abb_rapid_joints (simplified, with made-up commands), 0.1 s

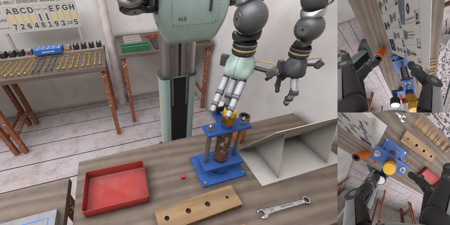R joints 119 10 -114 100 -66 25 -129, 494 -1 385, -1 1 -100, 63 -78 -2, 64, tips 0 -42 145, 23 102 129, 0 40 147, -23 102 129. L joints 115 47 -119 122 -72 9 -36, 452 234 327, 1 -1 -100, 95 -31 1, 64, tips 0 42 145, 23 -99 132, 0 -40 147, -23 -103 129. Torso joints 854. Base. Camera 927 -318 734, -76 19 -62, 26 96 -3
T_ROB_R: MoveAbsJ [119.0,9.5,-113.6,99.9,-65.9,25.2,-129.2], v10, fine, tool0;
T_ROB_R: g_MoveTo 64.5;
T_ROB_R: Set_thumb [0.0,-41.9,144.8];
T_ROB_R: Set_index [23.0,102.2,129.3];
T_ROB_R: Set_middle [0.0,40.3,146.7];
T_ROB_R: Set_ring [-23.0,102.0,129.5];
T_ROB_L: MoveAbsJ [115.1,47.4,-118.5,122.0,-72.4,8.8,-36.3], v10, fine, tool0;
T_ROB_L: g_MoveTo 64.3;
T_ROB_L: Set_thumb [0.0,41.8,145.1];
T_ROB_L: Set_index [23.0,-99.0,132.4];
T_ROB_L: Set_middle [0.0,-40.2,146.7];
T_ROB_L: Set_ring [-23.0,-102.6,129.1];
Set_torso [854.3];
Set_base [0.0,0.0,0.0];

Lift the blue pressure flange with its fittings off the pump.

T_ROB_R: MoveAbsJ [118.4,8.2,-114.1,101.6,-64.9,23.8,-132.6], v150, fine, tool0;
T_ROB_R: g_MoveTo 64.9;
T_ROB_R: Set_thumb [0.0,-42.2,144.8];
T_ROB_R: Set_index [23.0,101.5,130.0];
T_ROB_R: Set_middle [0.0,39.9,146.7];
T_ROB_R: Set_ring [-23.0,101.8,129.6];
T_ROB_L: MoveAbsJ [115.4,47.8,-118.7,121.4,-73.6,9.4,-35.7], v80, fine, tool0;
T_ROB_L: Set_thumb [0.0,41.4,145.1];
T_ROB_L: Set_index [23.0,-103.2,128.2];
T_ROB_L: Set_middle [0.0,-40.4,146.5];
T_ROB_L: Set_ring [-23.0,-102.5,129.2];
Set_base [0.0,-0.1,0.0];
